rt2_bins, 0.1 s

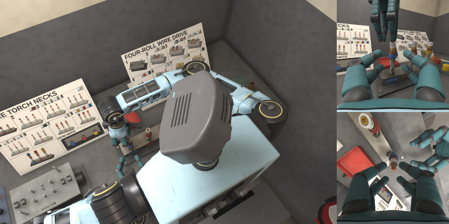R 365 138 175, 0 0 -100, -86 52 0, 24, tips 18 -20 131, 19 20 131, -19 16 131, -19 -17 131. L 291 152 119, 90 -38 22, -39 -92 0, 42, tips 19 29 131, 19 -30 132, -19 -29 131, -19 29 131. Base. Camera -88 164 1079, 45 -23 -86, -49 -87 -2

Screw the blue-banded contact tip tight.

0 128 128 128 128 128 128 213 128 129 128 128 128 128 128 128 128 128 128 128 128 128 128 128 128 128 159 128 128 128 128 128 128 128 128 128 128 128 128 128 128 128
